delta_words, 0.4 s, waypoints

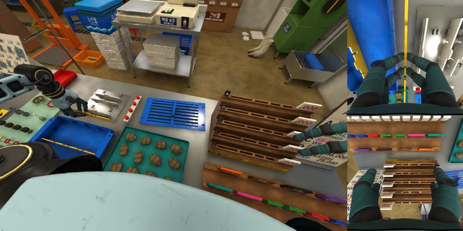R 359 257 71, 0 100 0, -97 0 25, 112, tips 19 -66 131, 19 66 131, -19 66 131, -19 -66 131. L -456 473 320, 2 100 1, 26 -1 97, 0, tips 19 8 130, 19 -7 131, -19 -7 131, -19 7 131. Base. Camera 570, 0 84 54, 100 0 0

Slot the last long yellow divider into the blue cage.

R right 0 tipaway 0t500500500i500500500m500500500r500500500 L left 21 down 3 near 92 tipnear 1 tipright 1t500489495i500518490m500518490r500482491 B500500500
